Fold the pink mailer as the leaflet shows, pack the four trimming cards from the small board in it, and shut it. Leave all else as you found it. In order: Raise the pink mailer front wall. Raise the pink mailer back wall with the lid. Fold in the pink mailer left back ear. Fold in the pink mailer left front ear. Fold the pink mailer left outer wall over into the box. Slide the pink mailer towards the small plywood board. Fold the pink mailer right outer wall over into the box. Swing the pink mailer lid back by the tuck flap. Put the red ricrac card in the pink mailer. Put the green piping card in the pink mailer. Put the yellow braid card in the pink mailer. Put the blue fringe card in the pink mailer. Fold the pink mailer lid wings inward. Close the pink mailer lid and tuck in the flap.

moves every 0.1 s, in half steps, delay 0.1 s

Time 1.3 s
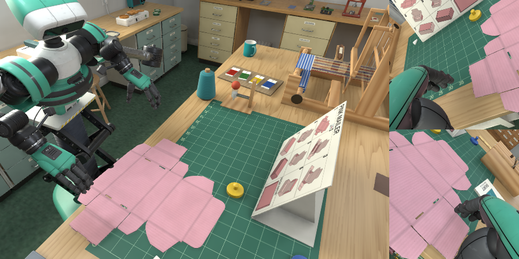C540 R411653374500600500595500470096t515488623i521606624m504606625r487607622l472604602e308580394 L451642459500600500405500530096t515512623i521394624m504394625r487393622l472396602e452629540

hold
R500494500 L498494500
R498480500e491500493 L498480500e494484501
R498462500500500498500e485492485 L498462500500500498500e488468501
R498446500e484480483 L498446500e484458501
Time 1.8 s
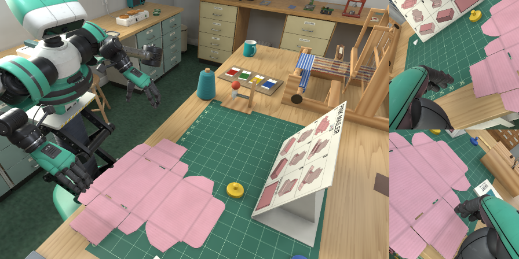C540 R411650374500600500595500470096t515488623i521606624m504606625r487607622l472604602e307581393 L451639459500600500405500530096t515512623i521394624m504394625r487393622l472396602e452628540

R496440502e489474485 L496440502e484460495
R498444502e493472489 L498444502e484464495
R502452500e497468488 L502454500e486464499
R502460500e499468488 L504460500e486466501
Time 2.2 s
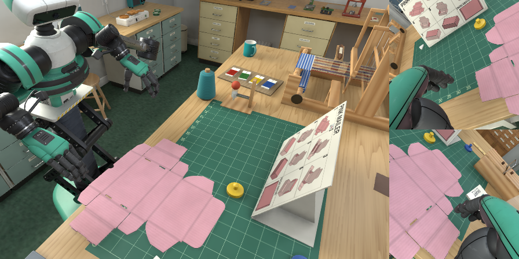C540 R410639374501600500595499470096t515488623i521606624m504606625r487607622l472604602e304576391 L450628459501600500405501530096t515512623i521394624m504394625r487393622l472396602e448620539

R502460500e499466488 L502460500e486466501
R500456500e499464490 L500456500e486464499
R500460500e501464490 L500460500e486466501
R500472500500500502500e503468490 L500472500500500502500e488472503
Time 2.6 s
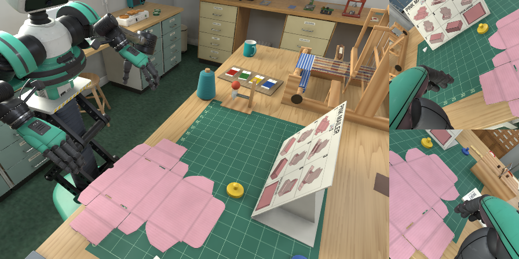C540 R411630374501600500595499470096t515488623i521606624m504606625r487607622l472604602e304569388 L451619459501600500405501530096t515512623i521394624m504394625r487393622l472396602e445613539

hold
L502500500
R502502500
hold
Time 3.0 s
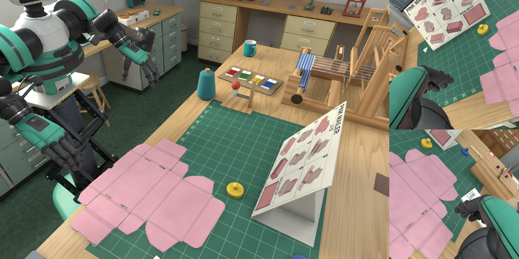C540 R411628374500600500595500470096t515488623i521606624m504606625r487607622l472604602e304565387 L451617459500600500405500530096t515512623i521394624m504394625r487393622l472396602e444609540

hold
hold
Lt505497501i500497499m500499500
Lt534476501i501487494m500492499r500497499
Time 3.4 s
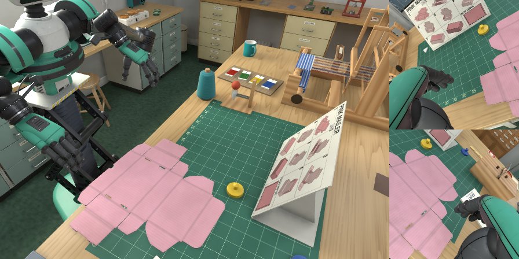C540 R411628374500600500595500470096t515488623i521606624m504606625r487607622l472604602e304566387 L451617459500600500405500530096t515512623i521394624m504394625r487393622l472396602e444609540

Lt557446489i503478488m500478495r499488496l498496497
Lt552420469i505469477m500465486r497476488l494493495
Lt515412454i504475479m500469484r496473484l491487489
Lt484434462m501481487r497481487l490485486
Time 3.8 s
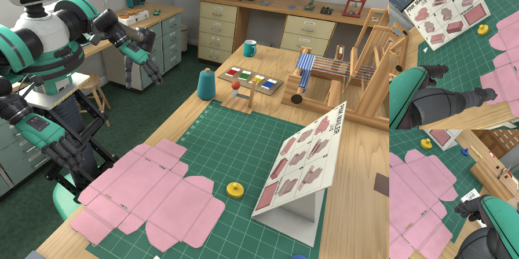C540 R411628374500600500595500470096t515488623i521606624m504606625r487607622l472604602e304566387 L451617459500600500405500530066t579447605i525368609m504364617r486375614l469393600e444609540

Li501494493m501490491r498490492l494489489
Li501496495m500493493r499491491
Lt493496498m500495495l498496495
L502502504500504500500l498495494
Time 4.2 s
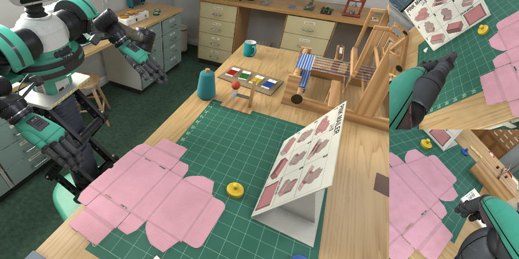C540 R411628374500600500595500470096t515488623i521606624m504606625r487607622l472604602e304566387 L451617459500600500405500530028t558397575i526361602m504348604r483357600l462382591e444609540

L507508509500510500500e502498524
L512516517500518500500e504494546
L516522523500524500500
L521528528500530500500e498510566
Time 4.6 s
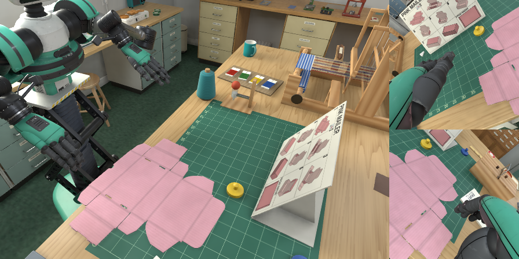C540 R411628374500600500595500470096t515488623i521606624m504606625r487607622l472604602e304565387 L452619461500600500408500538027t555396574i526361602m505347602r483355597l460379588e444609544

L523530528498532500500l500498497
L523530528498532500500
L521532528500532500500
L523530528500532500500
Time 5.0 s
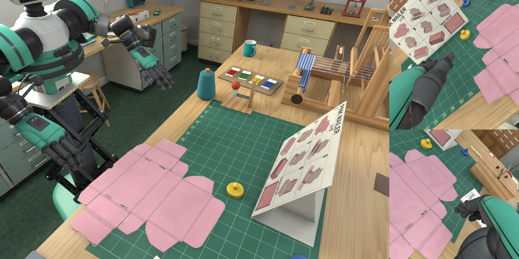C540 R411628374500600500595500470096t515488623i521606624m504606625r487607622l472604602e304565387 L457625467500600500418500558027t555396574i526360602m505347602r483355597l461379588e444612557

L523530528500532500500
L523528528498532500500e482522548
L521530530500532500500
L521530528500532500500
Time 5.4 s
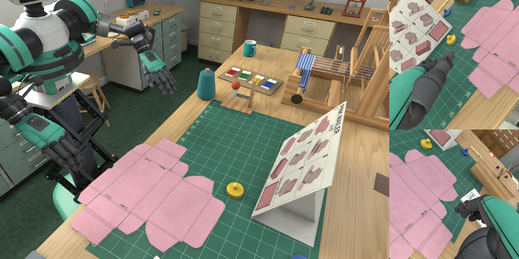C540 R411628374500600500595500470096t515488623i521606624m504606625r487607622l472604602e304565387 L461631472500600500433500575028t555396574i526360602m505347602r483355597l461379588e441615568

L523528528500532500500
L522528526498532500500
L521530528500530500500
L521530528500530500500
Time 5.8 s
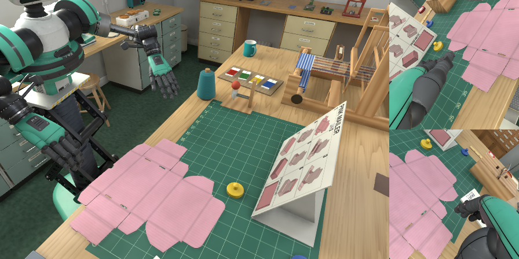C540 R411628374500600500595500470096t515488623i521606624m504606625r487607622l472604602e304565387 L466638478500600500452501588028t555396574i526360602m505347602r483355597l461379588e437618576

L521530528500532500500
L523530528500532500500
L521530528500532500500
L521530528500532500500
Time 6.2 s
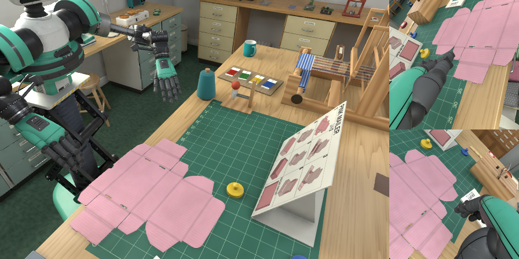C540 R411628374500600500595500470096t515488623i521606624m504606625r487607622l472604602e304565387 L470644483500600500473500596028t555396574i526360602m505347602r483355597l461379588e435619581

L521530528500532500500
L521530528500532500500
L521530528500532500500
L518526524500530500500
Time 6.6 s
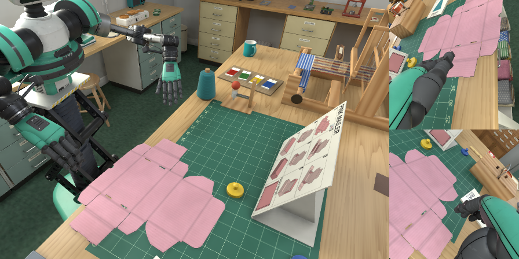C540 R411628374500600500595500470096t515488623i521606624m504606625r487607622l472604602e304565387 L474650489500600499495501600028t555396574i526360602m505347602r483355597l461379588e433620582

L516522519500524500500i500497496
L509512513500514500500
L505506506
hold
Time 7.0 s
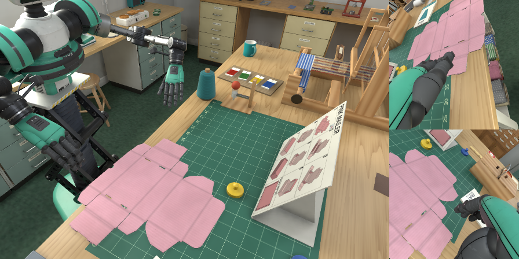C540 R411628374500600500595500470096t515488623i521606624m504606625r487607622l472604602e304565387 L477654492500600499509501600028t555396574i526360602m505347602r483355597l461379588e433621582

L500500500500500500500
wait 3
R500502502498500500500
R502508502496496502500
R504518504492492505500e509516487
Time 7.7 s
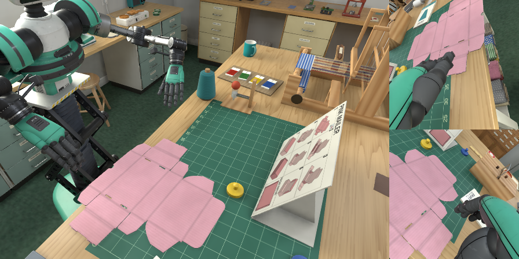C540 R411628374500600500595500470096t515488623i521606624m504606625r487607622l472604602e304565387 L477654492500600499509501600028t555396574i526360602m505347602r483355597l461379588e433621582

R507528507489490507500
R511538511487488509500e520532476
R513550513483486512500e529542471
R520558518483484512500
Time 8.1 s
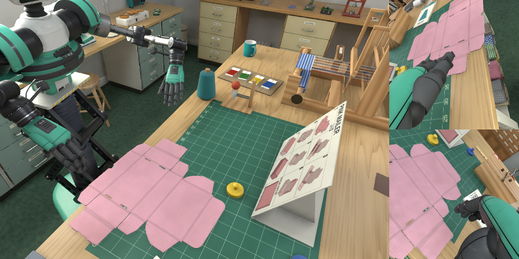C540 R412633375495600493597503476096t515488623i521606624m504606625r487607622l472604602e307569384 L477654492500600499509501600028t555396574i526360601m505347602r483355597l461379588e433621582

R524566524481486512500e543558466 Ll500501500
R529570533479486508500
R536570541478486504500
R543568550476486500500 Ll499496495
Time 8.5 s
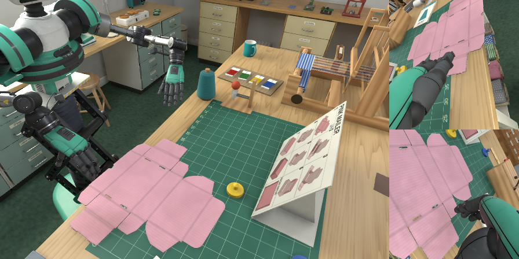C540 R417646379489597479599508486096t515488623i521606624m504606625r487607622l472604602e316580377 L477654492500600499509501600028t555396574i526360601m505347602r483355597l461381590e433621582

R552560560475488494500
R557548573475488488500 Ll499496495
R562534583476488480500e572592499
R563518593479490472500
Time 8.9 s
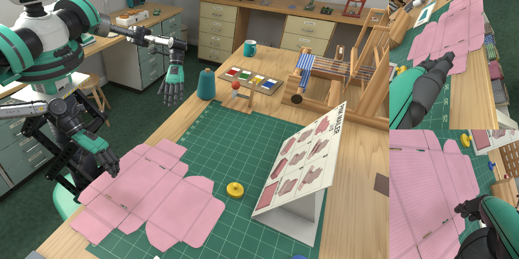C540 R427658389494593463600504493096t515488623i521606624m504606625r487607622l472604602e329598373 L477654492500600499509501600028t555396574i526360601m505347602r483355597l461379588e433621582

R562502603483492465500
R556490611489496463500
R549482620496498458500e572586538
R536480629506502457500 Li501497496
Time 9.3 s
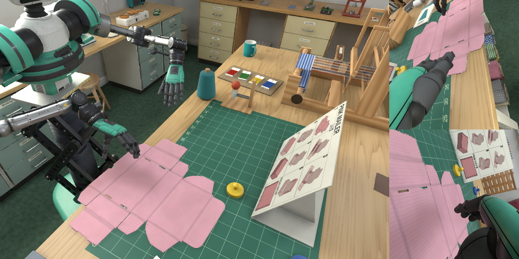C540 R440660409515587452598482499096t515488623i521606624m504606625r487607622l472604602e344616376 L477654492500600499509501600028t555396574i526360601m505347602r483355597l461380588e433621582

R522482635518502456500e561574551
R508484634526504459500e553566553
R499480625529504463500
R494476613529502467500e539552555
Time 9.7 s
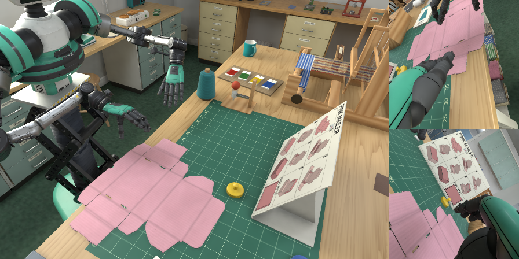C540 R447656436540583460589454494096t515488623i521606624m504606625r487607622l472604602e356632386 L477654492500600499509501600028t555396574i527360601m505347602r483355597l461379588e433621582

R491474597529502471500
R489474577526500476500e526530540
R489478559520500480500
R492482541515500487500
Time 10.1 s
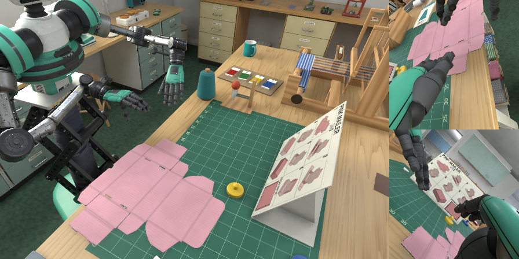C540 R446651457556579475577439481096t515488623i521606624m504606625r487607622l472604602e363641396 L477654492500600499509501600028t555396574i527360601m505347602r483355597l461379588e433621582

R494490523509500493500
R499494508
hold
R500500500
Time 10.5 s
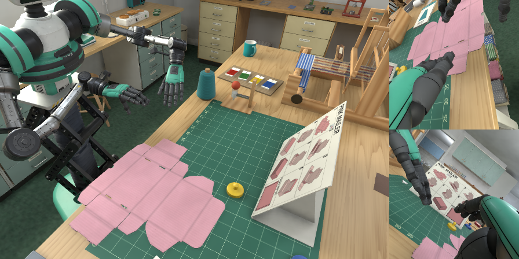C540 R445648463561577481573436477096t515488623i521606624m504606625r487607622l472604602e365644400 L477654492500600499509501600028t555396574i527360601m505347602r483355597l461379588e433621582

hold
hold
B502496495
B507485482
B514470465
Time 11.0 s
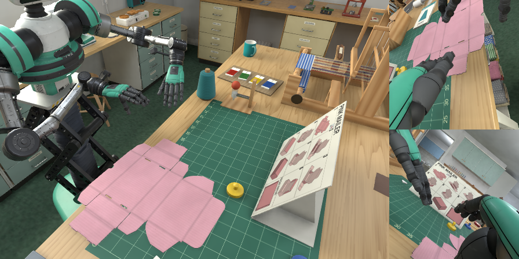C540 R445648461561577480573436477096t515488623i521606624m504606625r487607622l472604602e364644399 L477654491500600499510501599028t555396574i527360601m505347602r483355597l461379588e434621581

B519457451
B522449442
B523447440
B521451444
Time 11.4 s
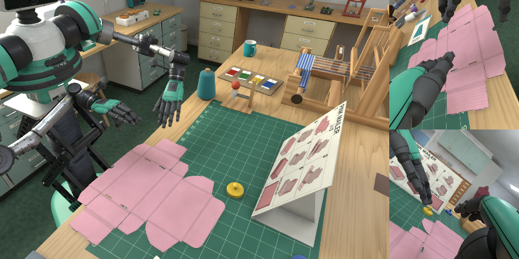C540 R441648428558577472569436466096t515488623i521606624m504606625r487607622l472604602e353644382 L477654453500600499524501597028t555396574i527360601m505347602r483355597l461379588e444621554

Li500497496 B517461455
B511476471
hold
hold
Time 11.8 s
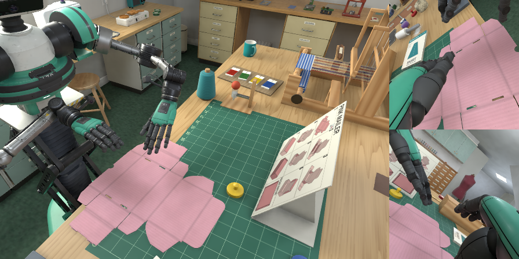C540 R433648403555577467565436459096t515488623i521606624m504606625r487607622l472604602e340644365 L472654424500600500535500594028t555396574i526360601m505347602r483355597l461379588e452621524

hold
hold
hold
R491506495500500498500 L499506494
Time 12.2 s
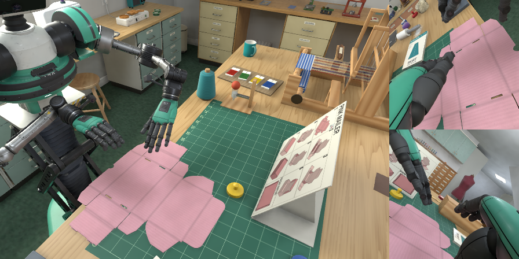C540 R434648406554577466565436459096t515488623i521606624m504606625r487607622l472604602e339644365 L472654426500600499535501594028t555396574i526360601m505347602r483355597l461379588e452621523

R484512503498500496500 L500514500
R475520510495500494500 L500526504l500501500
R471528513495500492500 L500532504500502500500
R469534507495500490500 L502536500
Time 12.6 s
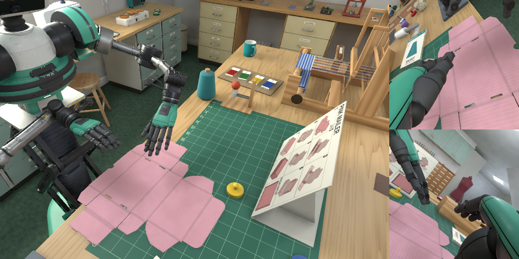C540 R430651406557574464563433461096t515488623i521606624m504606625r487607622l472604602e337644364 L472657426500600499535501594028t555396574i526360601m505347602r483355597l461380589e452622523

R470538505495500490500 L502536498l499496495
R476540502495500490500 L502536498
R482544504493500491500 L502534500500502500500
R488546503493500489500e488504503 L502534500
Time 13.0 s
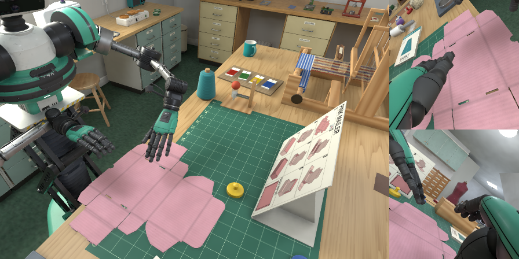C540 R425658407562569462558428463096t515488623i521606624m504606625r487607622l472604602e331645365 L473665425500600500535500594028t555396574i526360601m505347602r483355597l461380588e451624523

R494546501493500489500 L502536500
R498548498493500489500 L502536500
R498548498493500489500 L502534500
R500546498495500490500 L502534500502502500500
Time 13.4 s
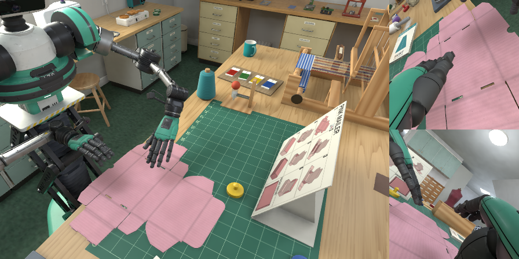C540 R424668407567562458552421467096t515488623i521606624m504606625r487607622l472604602e328646366 L473672425500600500536501593028t555396574i526360601m505347602r483355597l461379588e450627522

R504544496495500494500 L502536500
R513540491 L500536500500502500500
R521534488500500498500 L502534500
R523524488e516500503 L502528500
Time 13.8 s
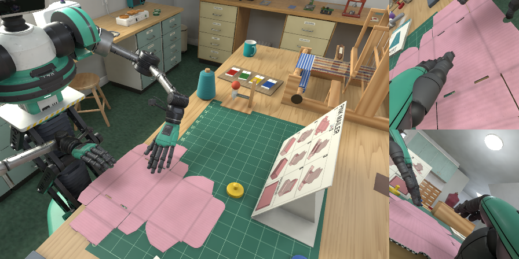C540 R426676406569558457549418469096t515488623i521606624m504606625r487607622l472604602e328648368 L474679425499600500537500593028t555396574i526360601m505347602r483355597l460379588e449629521

R519516490 L502520500
R511506493 L500510500
hold
hold
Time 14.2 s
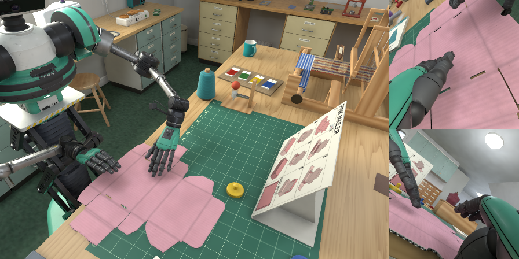C540 R429679404570558457549418469096t515488623i521606624m504606625r487607622l472604602e331648369 L474683425499600500537500593028t555396574i526359601m505347602r483355597l460379588e448631520

hold
L500500500
L500502500
L500504500
L500506500
L500508500
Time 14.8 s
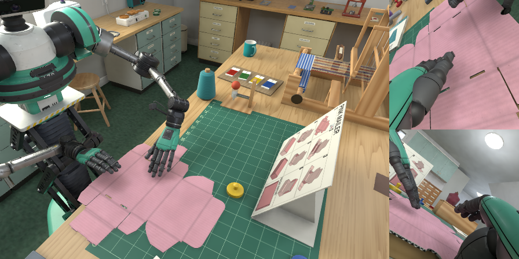C540 R429679404569558457549418469096t515488623i521606624m504606625r487607622l472604602e331648369 L474684425500600500537500593028t555396574i526359601m505347602r483355597l460379588e448631520

L500508500l500501500
L498508500
L498508500
L500508500l499496495
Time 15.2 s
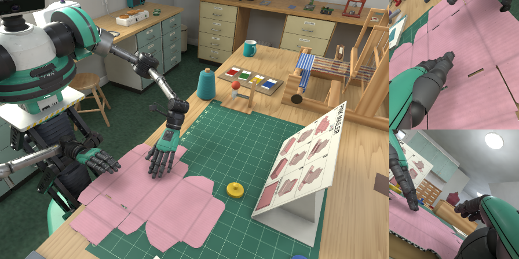C540 R429679404569558457549418469096t515488623i521606624m504606625r487607622l472604602e331648368 L474685425499600500537500593028t555396574i526359601m505347602r483355597l461381590e447631520

L500508500
L500508500
L500506500
hold
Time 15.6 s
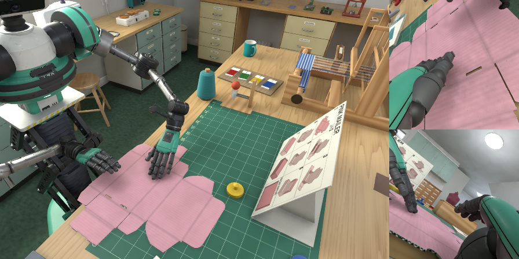C540 R429679404569558457549418469096t515488623i521606624m504606625r487607622l472604602e331648368 L474687425499600500537500593028t555396574i526359600m504346601r483355597l460380588e447632520

hold
R500496500 L500502500
R500492500 L500504500
R502484498 L500506500
R502480498500500502500
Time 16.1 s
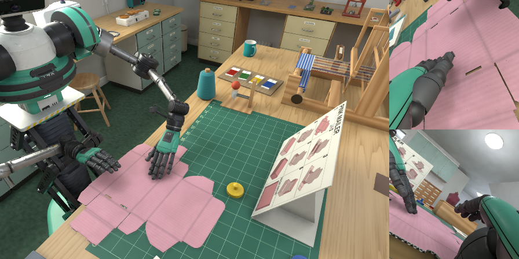C540 R429678404569558457549418469096t515488623i521606624m504606625r487607622l472604602e331648368 L474687425499600499537501593029t555396574i526359600m505346601r483355597l460379588e447632520

R502478498
R502478500502500504500 L500506500i501497496m500502503
R502476498503500506500
R502476498505500506500 L498506500504502498500i501497496
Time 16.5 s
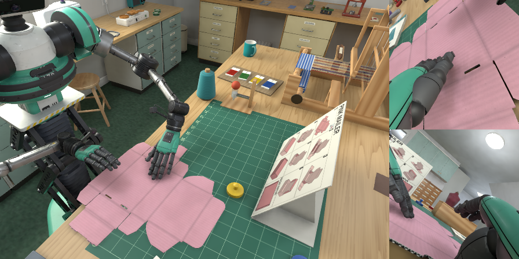C540 R429675404569559457550419469096t515487623i521606624m504606625r487607622l472604602e330647367 L474687425499600499537502593030t555396574i526358599m504345600r483355597l460379588e447632520

R504476496505500506500 L498506502i501498496m500504504
R506478495505500508500t501502501 Li501498496
R510478495505500508500t501503501 L498508502i501498496
R511480493505500508500 Li501498495m501505506
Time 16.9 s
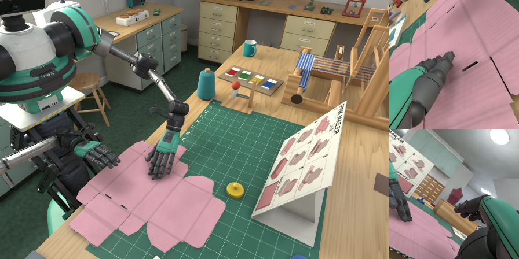C540 R429670403566563459554423466096t515486622i521606624m504606625r487607622l472604602e330646366 L474687425500600498537502593031t555396574i526356597m504345599r483355597l460379588e447632520

R513480491505500510500t500504501 Li502497494
R515482491507500511500 Li502497494
R519484490507502511500t501506502e517490490 Li503497494m501506507
R519486488509502513500 Li503497494m502507508
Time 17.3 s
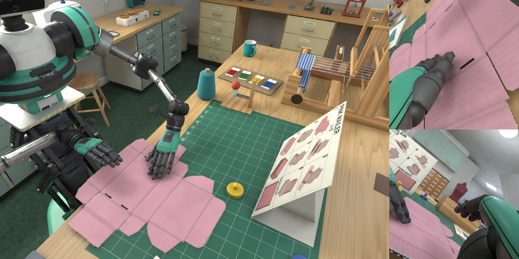C540 R431667402561569462559428463096t514485622i521606624m504606625r487607622l472604602e331645364 L474687425499600498537502593032t555396574i526354594m503344599r483355597l460379588e447632520

R521486488509500513500t502507503 Li503498494m502508509
R523488488509500515500t503509503 L498510502506502499500i503497494m503508510
R525490486509500515500t504510504 Li502498494m505509510
R523492486509502515500t504511504 Li500501501m506509510
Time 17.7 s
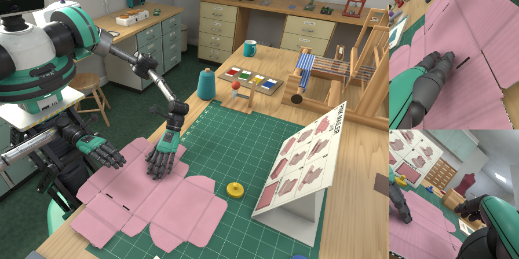C540 R434665400554577466565436459096t513483621i521606624m504606625r487607622l472604602e334643363 L474687425499600497537503593034t555396574i528351589m499344598r483355597l460379588e447632520

R519494488509500511500t504511504 Li498503506m506508510
R517496492507500507500t504512504 Li498504508m507510511l500501500
R511498493t505512504 Li498504507m509510512
R510500495500502502500t505513504 Lm510510511
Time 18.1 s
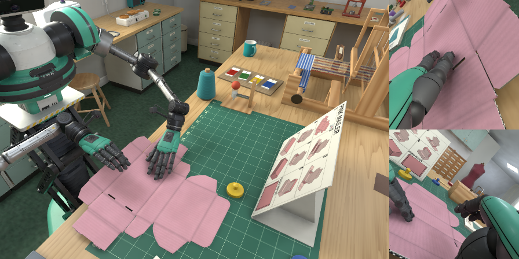C540 R437664398547583471571445456096t513485622i521606624m504606625r487607622l472604602e336641362 L474687425499600497536503593034t555396574i527351589m497344599r483355597l460379588e446632520

Li500504506m511511511l499496495
R508500497t505513504 L496512504i500505507m512511511
Li500506507m513511511
Li499506507m514511511
